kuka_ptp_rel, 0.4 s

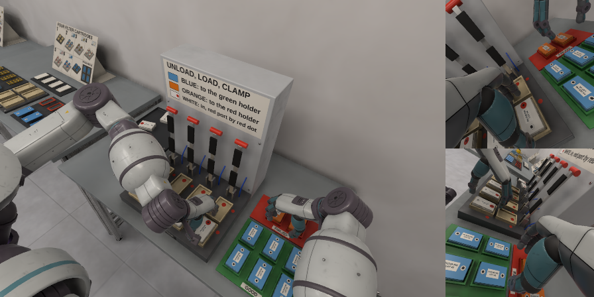R joints -10 101 53 86 131 -83 -70, 655 -558 95, 0 0 -100, 27 96 0, 63, tips 21 16 153, 30 99 155, 5 100 155. L joints 144 -7 -92 108 70 -96 112, 525 -328 55, 0 0 -100, -100 4 0, 94, tips 21 -1 153, 30 -116 155, 5 -114 154. Torso joints 256. Base. Camera 224 -557 795, 62 35 -70, 54 -84 6

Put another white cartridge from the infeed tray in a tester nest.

R: PTP_REL {A1 0.14, A2 -0.04, A3 0.09, A4 -0.07, A5 0.01, A6 -0.17, A7 0.02}
R: GRIP(62.5)
L: PTP_REL {A1 1.40, A2 10.16, A3 0.13, A4 8.72, A5 1.61, A6 -0.73, A7 0.71}
L: GRIP(72.0)
L: SET_thumb({thumb_x 0.3, thumb_y -12.1, thumb_z 0.0})
L: SET_index({index_x 0.0, index_y 10.9, index_z 0.1})
L: SET_middle({middle_x 0.0, middle_y 12.5, middle_z 0.0})
SET_torso({t1 -1.6})
